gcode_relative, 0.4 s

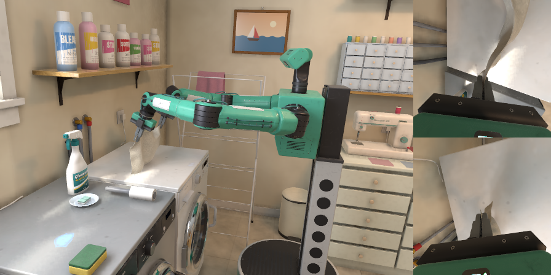R 795 -23 182, 38 0 -93, -92 -12 -38, 3. L 797 272 184, 38 0 -93, -93 0 -38, 2. Camera 148 1584 603, 22 -94 -27, -97 -24 4

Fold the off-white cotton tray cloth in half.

T1 G91 G1 X-45.3 Y-1.0 Z-51.7 A0.0 B-1.5 C-0.1 S0.0
T2 G91 G1 X-45.7 Y0.8 Z-51.5 A0.0 B-1.4 C0.1 S0.4
